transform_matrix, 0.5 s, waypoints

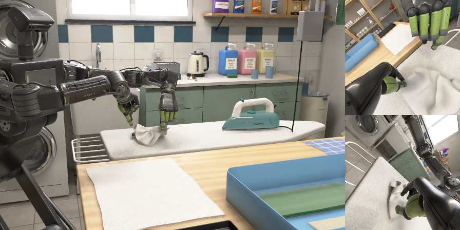R 493 81 107, 17 29 -94, -53 83 16, 17, tips 15 24 125, 15 69 125, 7 44 74, -10 40 66, -21 39 59. L 577 195 66, -10 -4 -99, -54 84 2, 0, tips 15 -50 124, 15 -65 125, 7 -46 64, -10 -43 56, -22 -42 51. Camera 1248 -1046 462, -44 87 -24, 89 45 1
right matrix: -0.829 -0.533 0.170 0.493 -0.476 0.831 0.287 0.081 -0.294 0.157 -0.943 0.107; gripper: 0.017; thumb: 0.015 0.024 0.125; index: 0.015 0.069 0.125; middle: 0.007 0.044 0.074; ring: -0.010 0.040 0.066; little: -0.021 0.039 0.059
left matrix: -0.838 -0.535 -0.102 0.577 -0.535 0.844 -0.036 0.195 0.105 0.025 -0.994 0.066; gripper: 0.000; thumb: 0.015 -0.050 0.124; index: 0.015 -0.065 0.125; middle: 0.007 -0.046 0.064; ring: -0.010 -0.043 0.056; little: -0.022 -0.042 0.051

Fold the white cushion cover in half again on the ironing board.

right matrix: -0.829 -0.533 0.169 0.494 -0.476 0.831 0.288 0.081 -0.294 0.158 -0.943 0.107; gripper: 0.016; thumb: 0.015 0.025 0.124; little: -0.021 0.040 0.059
left matrix: -0.838 -0.535 -0.103 0.577 -0.535 0.844 -0.036 0.195 0.107 0.025 -0.994 0.070; thumb: 0.017 -0.062 0.118; index: 0.017 -0.049 0.120; middle: 0.007 -0.045 0.063; ring: -0.011 -0.042 0.056; little: -0.021 -0.041 0.052
